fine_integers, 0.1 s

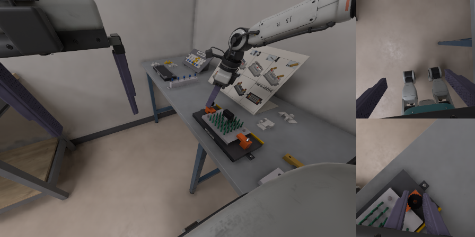R 496 -373 80, 17 13 -98, 62 -79 1, 31. L 370 31 249, 0 0 -100, 0 -100 0, 128. Base. Head -26 43. Camera 144 -36 405, 66 -32 -68, -44 -90 0
49600,-37309,8043,-28914,-10009,-3167,3076,37047,3079,24866,31389,64,8,12800,0,0,0,-4503,7490

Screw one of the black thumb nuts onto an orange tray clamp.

49536,-37340,7745,-29739,-7876,-3059,0,37096,3060,24850,31390,66,3,12800,-2,-1,0,-4475,7493
